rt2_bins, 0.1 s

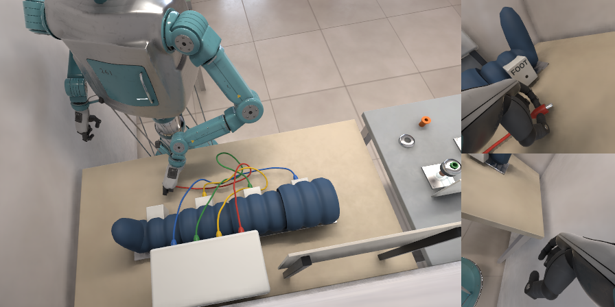R 184 -232 871, -17 3 -99, 97 -17 -17, 16, tips 17 25 106, 17 69 108, 7 44 74. L 337 140 811, 2 -23 -97, -100 -7 0, 5, tips 18 -33 106, 21 -59 108, 7 -45 63. Base. Camera 665 547 1928, -41 -16 -90, -22 97 -7

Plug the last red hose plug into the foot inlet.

0 128 128 128 128 128 128 212 128 128 128 128 128 128 128 128 128 129 124 129 129 129 130 255 128 128 128 128 128 128 128 128 128 128 128 128
